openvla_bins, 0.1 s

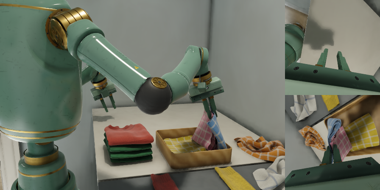R 244 68 904, 33 91 26, -94 32 8, 7. L -158 62 1263, 29 86 41, 90 -39 20, 30. Base. Camera 1222, 1 -97 -24

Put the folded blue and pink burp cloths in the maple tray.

125 129 127 129 126 127 0 128 128 128 128 128 128 70 128 128 128
